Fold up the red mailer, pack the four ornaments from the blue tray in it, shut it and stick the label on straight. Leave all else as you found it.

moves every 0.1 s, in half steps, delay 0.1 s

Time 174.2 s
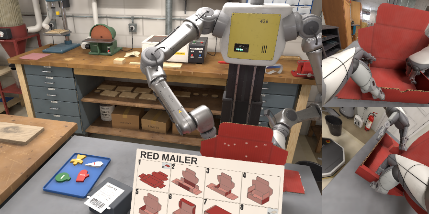C525 R556674481481598506594520473001t516535633i519556631m507550569r489548560e490577536 L598662472430570486495515599104t509510633i525389635m506389636r489386631e707633550

Rt504529488i501493497 Lr506525503
Rt504529487 Lm491493498
Rt504530487
Rt503525490i500497499
Rt502519493i499503501 Lm491492498r506526502
Rt502514495i499506502
R498494501498502492500t502511497i499507502
R496490501497502490500t500507498i500502500 Lm491492498
R494486502497502488500t500506499i500501500m500499498 Lm491492498
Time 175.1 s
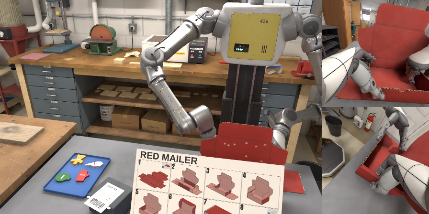C525 R556673481482598506594519473005t516534633i518561633m507550569r489547560e490578537 L597662472430570486495515599104t509510633i525389635m507388636r489387631e707633550

R495486504497502490500t500506499i499501500m500499499 Lm490491497
R503504503501500504500t500507499i499502501r500499501 L501498502500500500500r505522502
Rt501508498m500499500
Rt501507498m500499500r500499501 Lr505518502
R502496501t500506498 Lr505515502
